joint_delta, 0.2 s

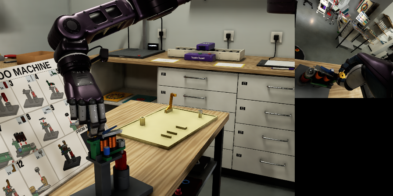R joints 67 6 -86 49 109 -67 -82, 502 76 170, 0 -1 -100, -42 91 -1, 12, tips 14 27 104, 20 51 105, 5 52 105, -8 34 52, -17 33 47. Torso joints 889. Base. Camera 435 683 402, -6 -96 -27, -100 7 0

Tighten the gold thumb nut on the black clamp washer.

R516591432692420702834488t500516494i499492497m500491496r500500498l500500499 T499 B500500500
